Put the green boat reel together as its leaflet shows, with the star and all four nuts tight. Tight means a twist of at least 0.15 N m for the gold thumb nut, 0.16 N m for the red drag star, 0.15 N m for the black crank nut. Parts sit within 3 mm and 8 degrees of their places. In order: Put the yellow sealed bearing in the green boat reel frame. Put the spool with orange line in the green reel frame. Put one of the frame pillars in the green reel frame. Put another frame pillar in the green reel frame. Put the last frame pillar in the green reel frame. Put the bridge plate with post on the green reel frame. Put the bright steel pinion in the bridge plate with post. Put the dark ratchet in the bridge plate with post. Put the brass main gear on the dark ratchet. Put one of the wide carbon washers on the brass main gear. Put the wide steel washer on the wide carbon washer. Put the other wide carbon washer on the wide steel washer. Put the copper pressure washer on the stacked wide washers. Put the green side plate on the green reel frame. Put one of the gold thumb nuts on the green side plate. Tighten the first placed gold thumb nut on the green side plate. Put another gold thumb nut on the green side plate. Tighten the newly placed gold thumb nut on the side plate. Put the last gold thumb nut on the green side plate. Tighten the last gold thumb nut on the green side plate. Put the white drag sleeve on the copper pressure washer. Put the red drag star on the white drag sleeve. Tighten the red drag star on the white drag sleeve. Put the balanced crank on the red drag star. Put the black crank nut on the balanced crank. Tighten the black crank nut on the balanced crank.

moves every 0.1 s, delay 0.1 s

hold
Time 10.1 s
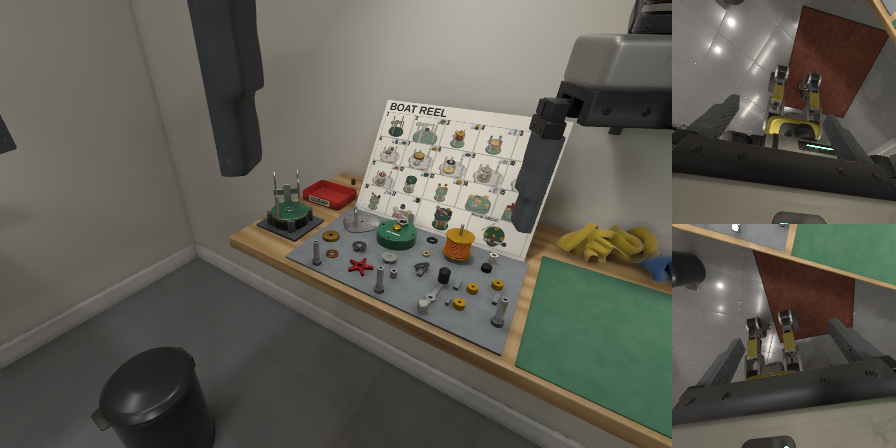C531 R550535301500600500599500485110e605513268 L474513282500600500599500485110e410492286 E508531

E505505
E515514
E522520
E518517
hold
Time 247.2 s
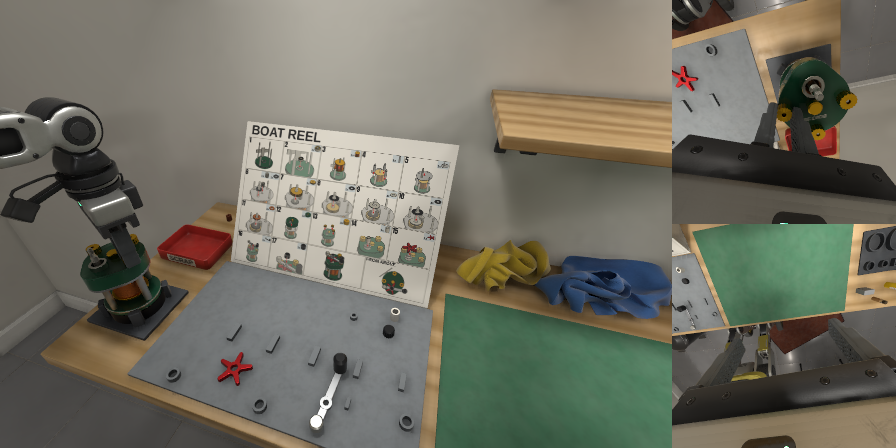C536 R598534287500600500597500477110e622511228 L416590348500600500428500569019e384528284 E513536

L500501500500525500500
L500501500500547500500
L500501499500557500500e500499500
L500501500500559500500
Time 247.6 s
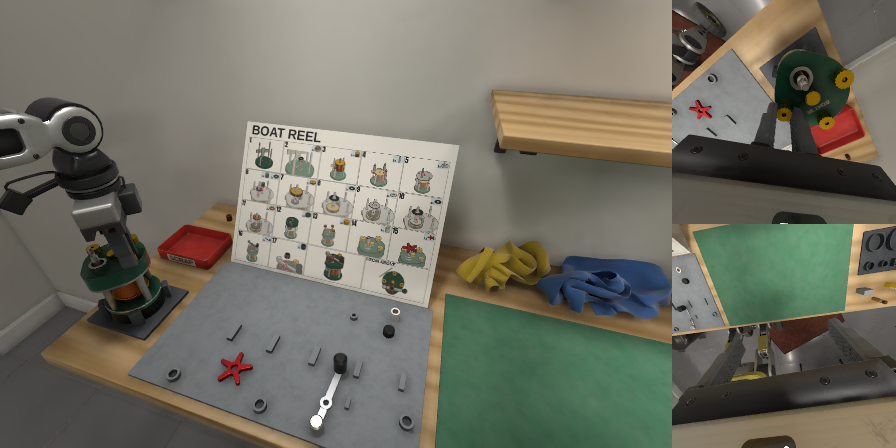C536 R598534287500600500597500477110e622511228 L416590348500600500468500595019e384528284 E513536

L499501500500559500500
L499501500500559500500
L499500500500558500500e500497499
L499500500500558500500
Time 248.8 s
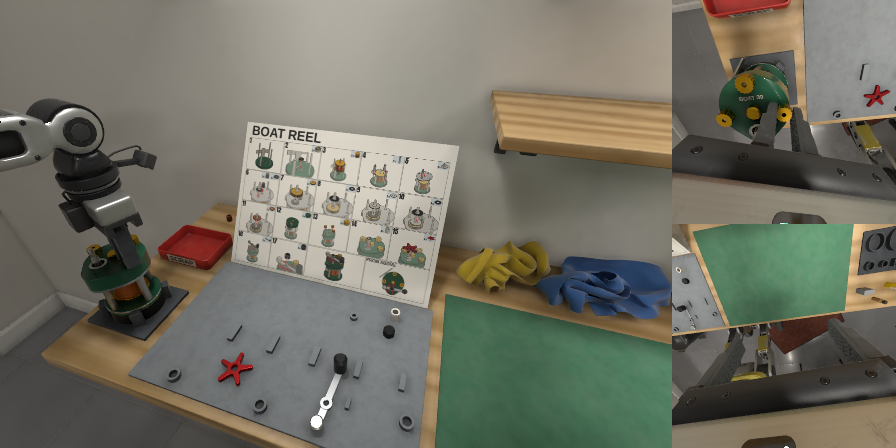C536 R598534287500600500597500477110e623511228 L416590348500600500571500429019e384529284 E513536

L501500501500558499500
L501500500500558499500
L501500500500559500500e500500500
L501500500500559500500
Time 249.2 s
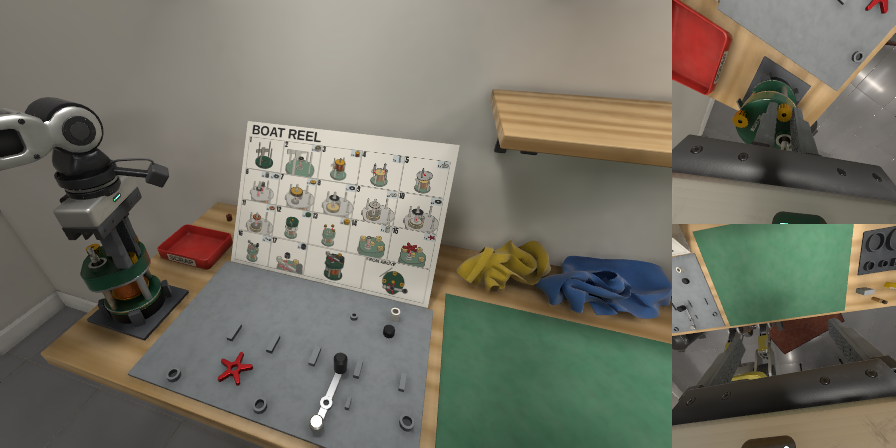C536 R598533287500600500597500477110e622511228 L416590348500600500490500401019e384529284 E513536

L501501500500559499500
L501501500500558499500e500500500
L501501500500558500500
L501501499500559500500
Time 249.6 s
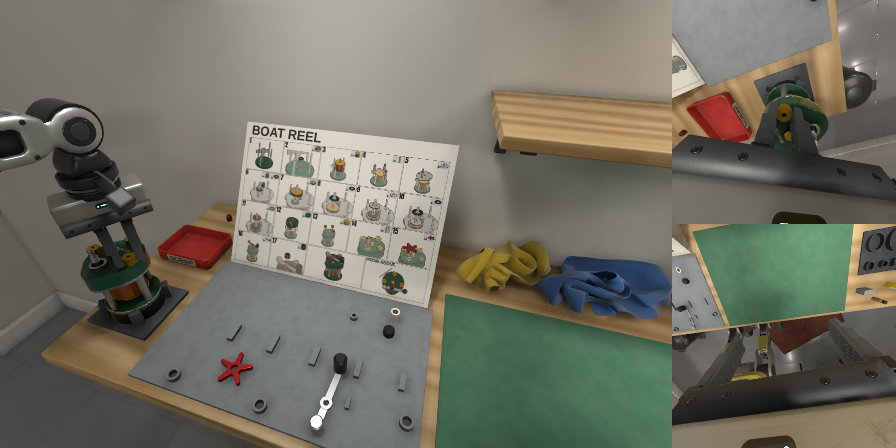C536 R598534287500600500597500477110e622511228 L416590348500600500416500445019e384529284 E513536

L501501499500559500500
L501500499500555500500e500497499
L500500499500534500500
hold
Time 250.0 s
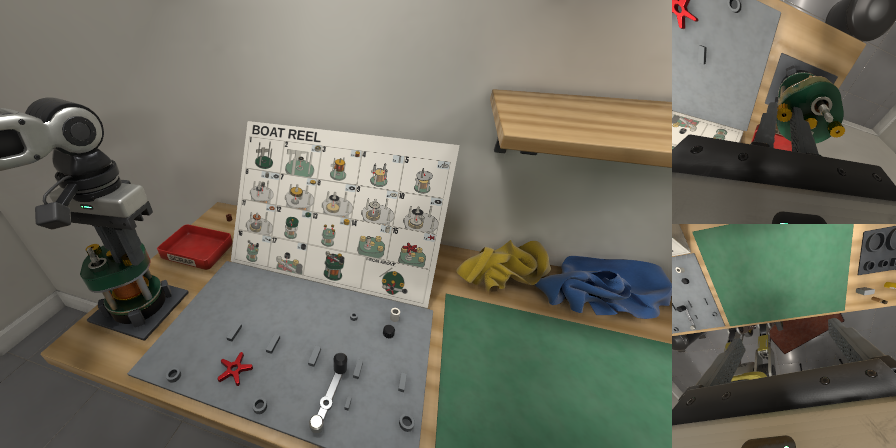C536 R598534287500600500597500477110e622511227 L416590348500600500403500524019e384529284 E513536

hold
L500500499500500500500
L500500499500500500514
L500500499500500500507
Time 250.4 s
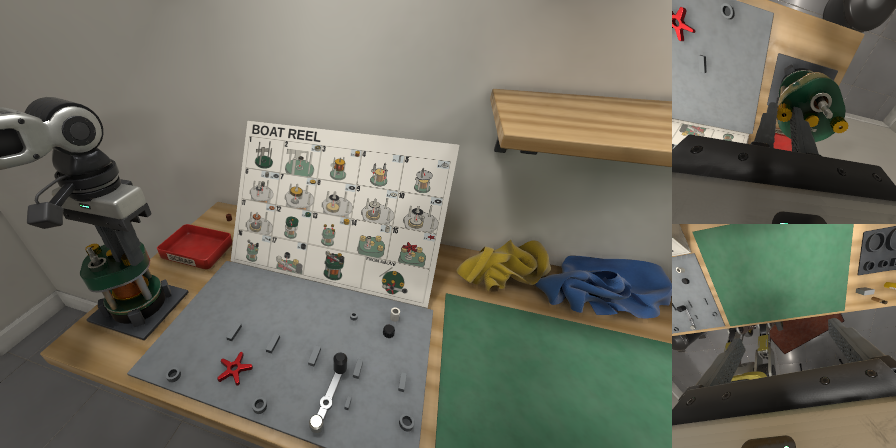C536 R598533287500600500597500477110e622511228 L416590348500600500404500528021e384528283 E513536

L500500500500496500500
L500500500500475500500
L500500500500453500500
L500500500500443500500
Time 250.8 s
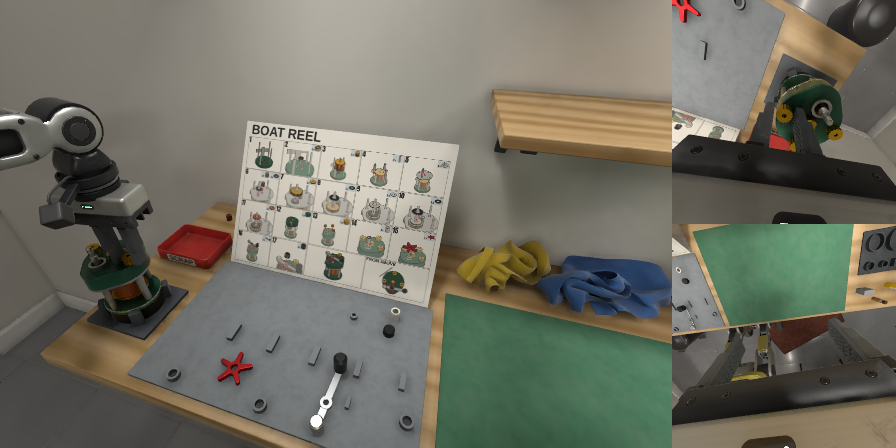C536 R598533287500600500597500477110e622511228 L416590348500600500400500503026e383529283 E513536

L500501500500442500500
L500500500500442500500e500496499
L500500500500441500500
L500499501500441500500
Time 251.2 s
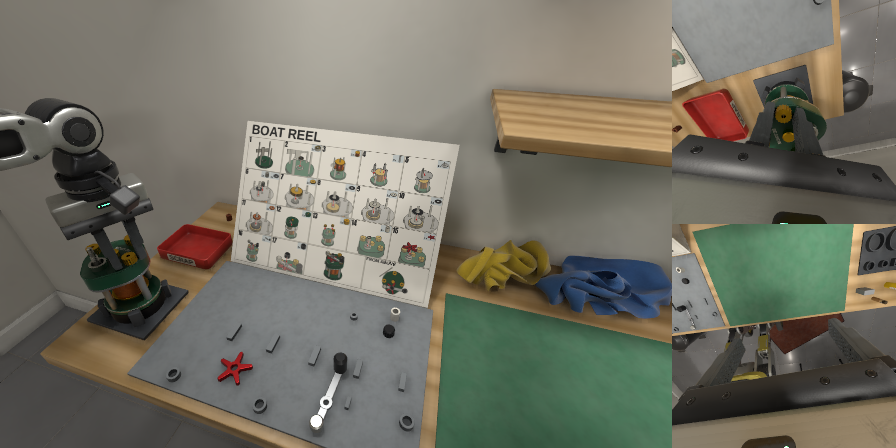C536 R598533287500600500597500477110e622511228 L416590348500600500427500432026e384528283 E513536

L499501500500442500500
L500500500500442500500
L500500500500441500500e500499500
L500500500500441500500
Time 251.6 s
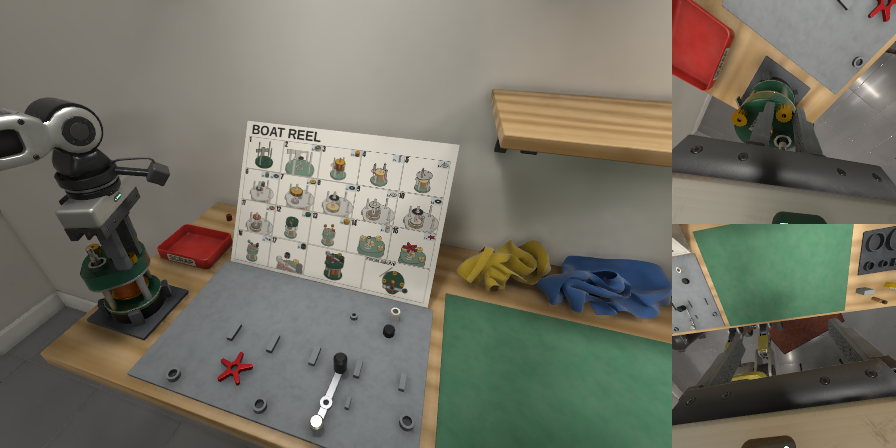C536 R598533287500600500597500477110e622511228 L416590348500600500518500402026e383529283 E513536

L500500500500442500500
L500500500500442500500e501498501
L500500500500441500500
L501500500500441500500
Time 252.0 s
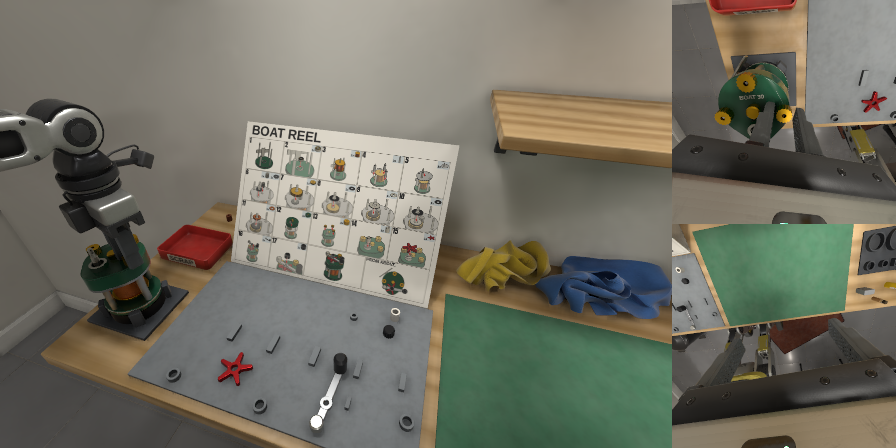C536 R598534287500600500597500477110e623511227 L416591348500600500582500443026e384529284 E513536

L500500500500442500500
L500500500500442500500e500496499
L500500500500441500500
L500499500500441500500
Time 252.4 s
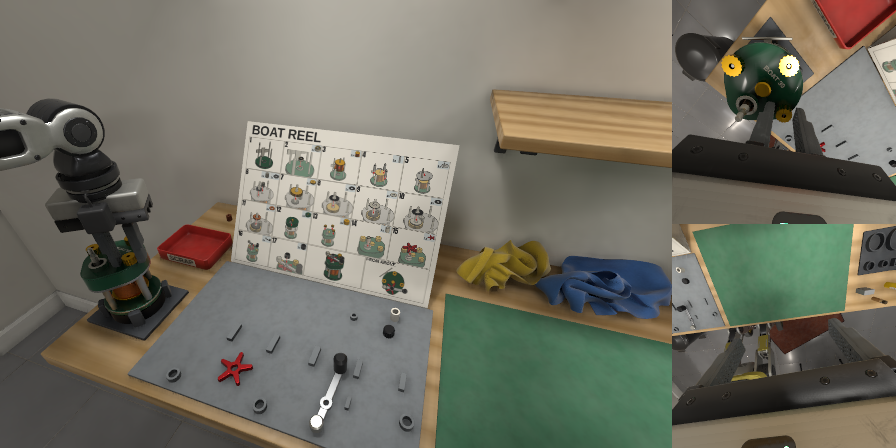C536 R598534287500600500597500477110e622511228 L416590348500600500592500538026e384528284 E513536

L500500500500442500500
L500500500500442500500
L500500500500441500500e500497499
L500500500501441500500
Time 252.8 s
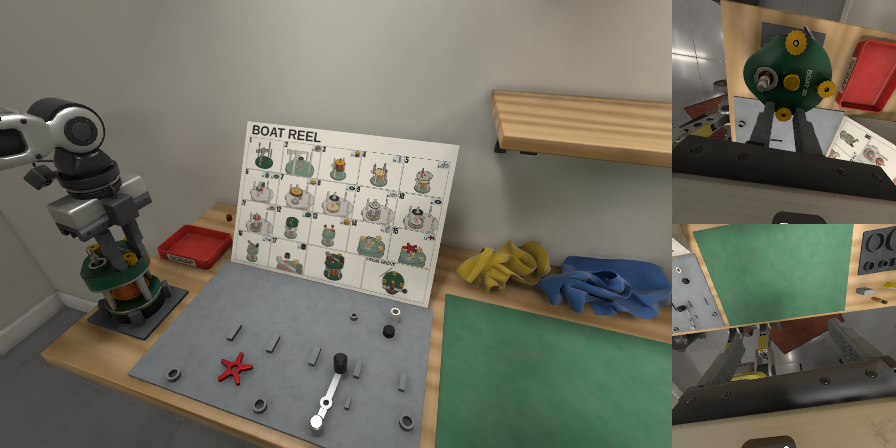C536 R598534287500600500597500477110e622511228 L416590348500600499528501596026e384528284 E513536

L500500500500442500500
L499501499500442500500
L500500500500445500474e500499500
L500500500500466500500
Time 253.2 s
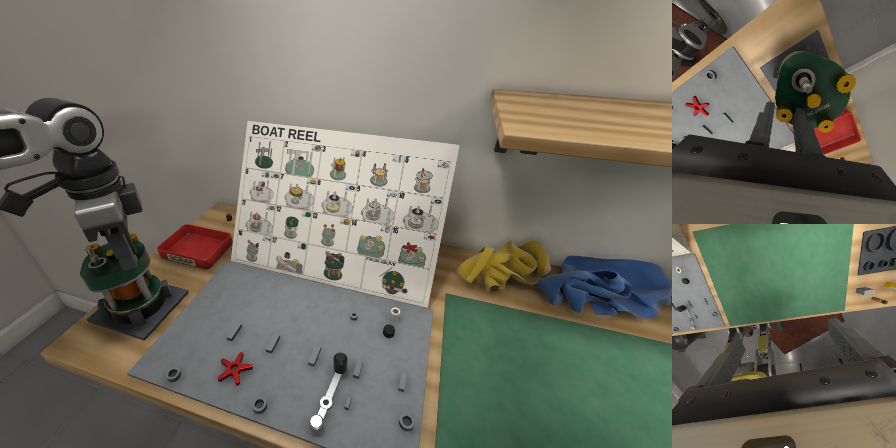C536 R598533287500600500597500477110e622511228 L416590348500600500444500583026e384528284 E513536

L501500500500488500500
hold
L500500500500505500500
L500500500500526500500
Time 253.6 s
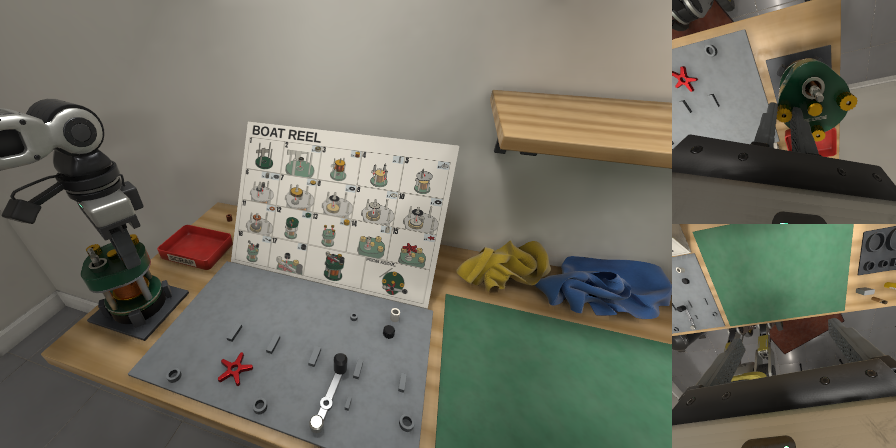C536 R598534287500600500597500477110e623511227 L416591348500600500428500570019e384528284 E513536

L500500500500547500500
L500500500500556500500e500497499
L500500500500558500500
L500500500500559500500
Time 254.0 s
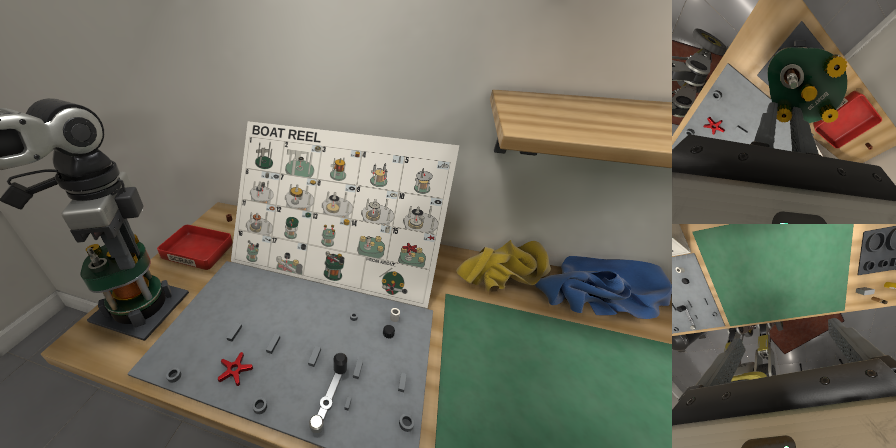C536 R598534287500600500597500477110e622511228 L416590348500600500490500599019e384527284 E513536

L500500500500559500500
L500500500500558500500
L500500500500558500500e500499500
L500500500500559500500
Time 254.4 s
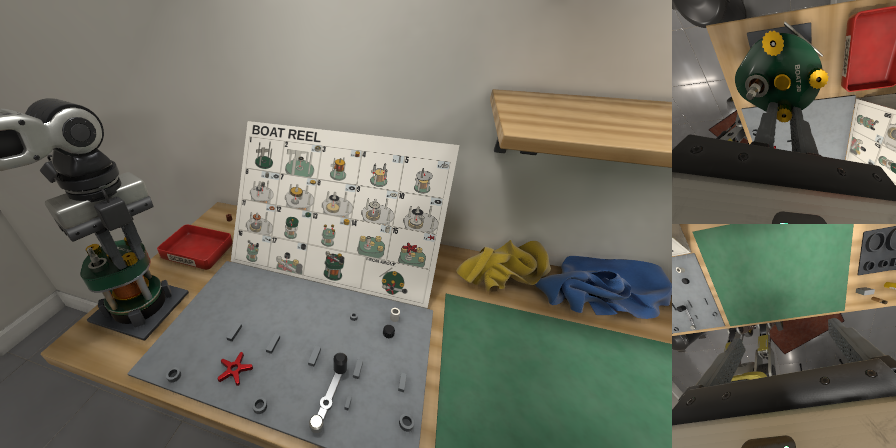C536 R598534287500600500597500477110e622511228 L416590348500600500563500578019e384528283 E513536

L500500500500559500500
L501500500500558500500
L501500500500558500500e501498501
L500500500500559500500
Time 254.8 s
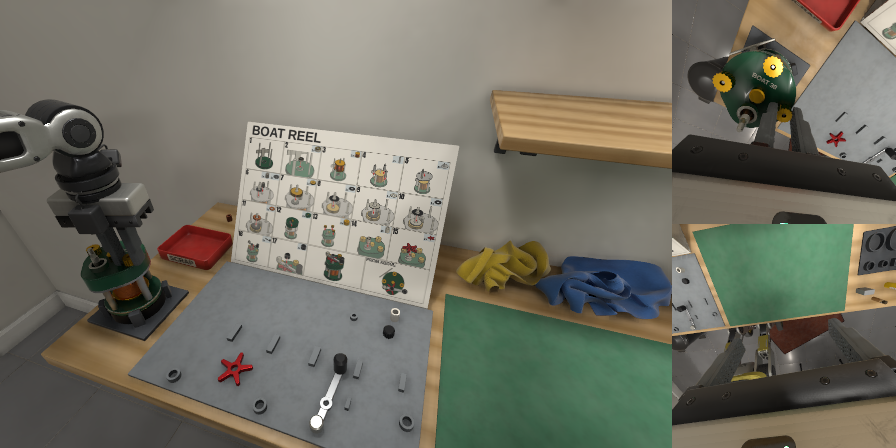C536 R598534287500600500597500477110e623511227 L416591348500600500600500500019e383529283 E513536

L500500500500559500500
L500500500500559500500
L500500500500558500500
L500500500500558500500e501497501
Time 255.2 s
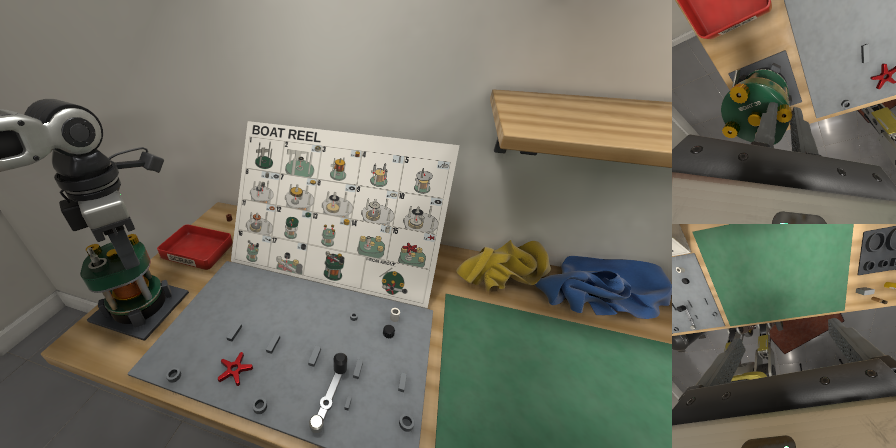C536 R598534287500600500597500477110e622511228 L416591348500600500562500422019e383529283 E513536

L500500500500559500500
L500500500500559500500
L500500500500558500500
L500500500500558500500
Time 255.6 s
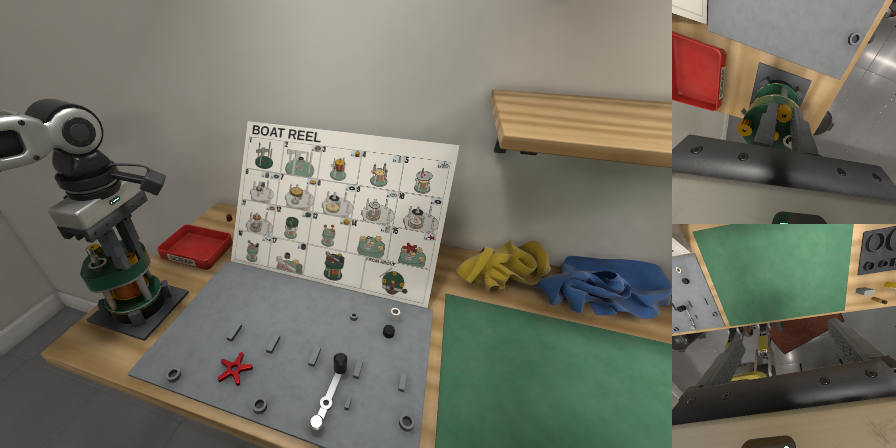C536 R598534287500600500597500477110e622511228 L416591348500600500478500402019e384529284 E513536

L500500500500559500500e501498501
L500500500500559500500
L500500500500559500500
L500500500500558500500
